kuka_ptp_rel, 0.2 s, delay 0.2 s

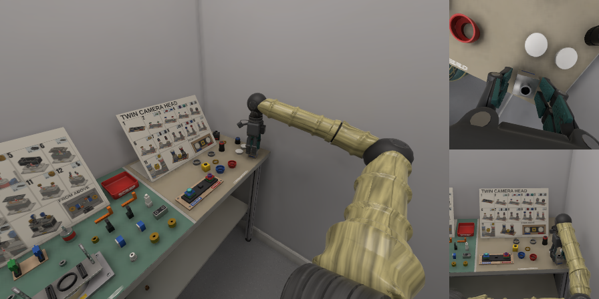R joints 148 87 42 101 -86 -100 -10, 587 -667 49, -1 -1 -100, 40 -92 0, 56. Torso joints 421. Base. Head -41 31. Camera 118 -60 491, 64 -57 -51, -66 -75 0

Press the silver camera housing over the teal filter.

PTP_REL {A1 -0.07, A2 -0.17, A3 -0.06, A4 0.15, A5 0.02, A6 0.14, A7 0.24}
